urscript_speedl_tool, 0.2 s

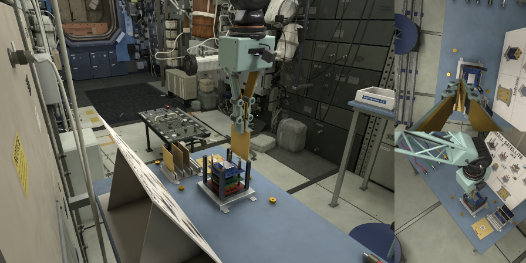R 121 291 677, 0 100 0, -87 0 -50, 1. Camera 1327, -1 42 91, 100 1 0

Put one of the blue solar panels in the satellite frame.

speedl(in_tool([0.000, -0.003, 0.051, 0.00, 0.00, 0.00]), a=5)
rq_move(255)
